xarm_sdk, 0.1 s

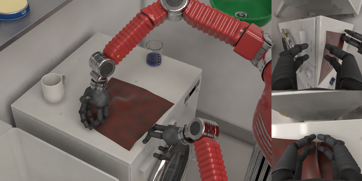R 637 -323 872, 25 24 -94, 69 -73 -1, 2, tips 19 -9 146, 18 9 146, -18 9 145, -18 -10 146. L 445 -175 870, 50 -50 -71, 50 -50 71, 46, tips 18 31 147, 18 -31 147, -18 -31 147, -18 31 147. Camera 745 720 1973, -19 -72 -67, -97 24 1
right.set_servo_cartesian([636.8, -323.2, 871.9, -179.7, -20.0, 43.2])
right.set_gripper_position(17)
right.move_thumb(18.7, -9.3, 146.3)
right.move_index(18.4, 9.2, 146.3)
right.move_middle(-18.4, 8.6, 145.4)
right.move_ring(-18.4, -9.9, 146.3)
left.set_servo_cartesian([444.6, -174.9, 870.2, 135.1, -0.2, 45.1])
left.set_gripper_position(311)
left.move_thumb(18.4, 31.1, 146.8)
left.move_index(18.4, -31.1, 146.9)
left.move_middle(-18.4, -30.9, 146.5)
left.move_ring(-18.4, 31.3, 146.7)

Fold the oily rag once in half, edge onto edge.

right.set_servo_cartesian([639.5, -325.6, 871.3, -179.7, -20.0, 43.3])
right.set_gripper_position(63)
right.move_thumb(18.7, -12.3, 146.3)
right.move_index(18.4, 12.2, 146.3)
right.move_middle(-18.4, 14.6, 146.4)
right.move_ring(-18.4, -12.9, 146.3)
left.set_servo_cartesian([444.5, -174.9, 870.2, 135.2, -0.2, 45.1])
left.set_gripper_position(312)
left.move_thumb(18.4, 30.7, 146.8)
left.move_index(18.4, -30.6, 146.9)
left.move_middle(-18.4, -30.6, 146.5)
left.move_ring(-18.4, 30.6, 146.7)
